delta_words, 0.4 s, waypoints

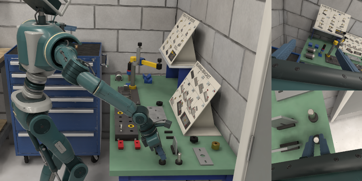R 140 711 1098, 48 88 3, 7 0 -100, 15. L -404 393 2126, 99 12 11, 12 -8 -99, 110. Base. Camera 750, 1 36 93, 100 -4 0

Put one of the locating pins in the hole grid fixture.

R up 16 away 2 close 15 B500500500
